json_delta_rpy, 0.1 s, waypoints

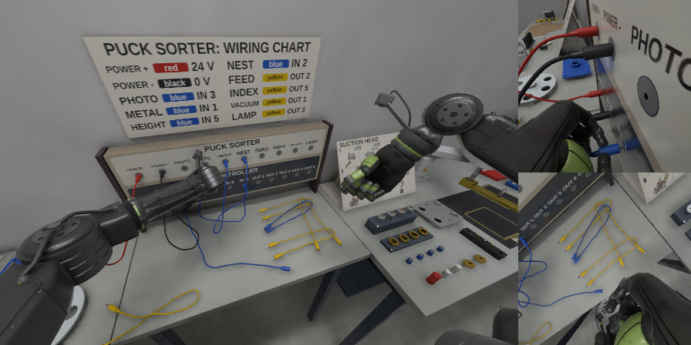R 349 -298 330, -4 87 -49, 37 -44 -82, 14, tips 17 27 106, 17 67 108, 7 43 74, -10 40 66, -21 40 59. L 637 98 135, 53 4 -85, 7 -100 0, 1, tips 15 -35 106, 18 -56 109, 7 -45 62, -10 -43 56, -22 -42 51. Base. Head -17 36. Camera 104 -28 609, 77 -24 -59, -29 -96 0

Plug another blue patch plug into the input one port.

{"right": {"position": {"x": 2.2, "y": 0.2, "z": -0.7}, "rotation": {"roll": -0.5, "pitch": -0.1, "yaw": -0.3}, "thumb": {"thumb_x": 0.0, "thumb_y": -0.7, "thumb_z": -0.4}, "index": {"index_x": -0.1, "index_y": 0.3, "index_z": -0.8}, "middle": {"middle_x": 0.0, "middle_y": 0.4, "middle_z": -0.7}, "ring": {"ring_x": -0.1, "ring_y": 1.0, "ring_z": -1.1}, "little": {"little_x": 0.3, "little_y": 0.0, "little_z": 0.1}}, "left": {"position": {"x": 10.2, "y": 0.7, "z": -1.6}, "rotation": {"roll": -0.1, "pitch": -0.4, "yaw": -0.2}, "grip": 0.00, "thumb": {"thumb_x": 4.6, "thumb_y": -18.5, "thumb_z": -10.7}, "index": {"index_x": 4.0, "index_y": 18.4, "index_z": -13.4}, "middle": {"middle_x": 0.0, "middle_y": 0.0, "middle_z": -0.1}, "ring": {"ring_x": 0.3, "ring_y": 0.6, "ring_z": 0.1}, "little": {"little_x": 0.4, "little_y": 0.0, "little_z": -0.1}}, "base": {"forward": 0.2, "left": 0.2, "turn_left": 0.0}, "head": {"pan": 0.6, "tilt": 0.0}}
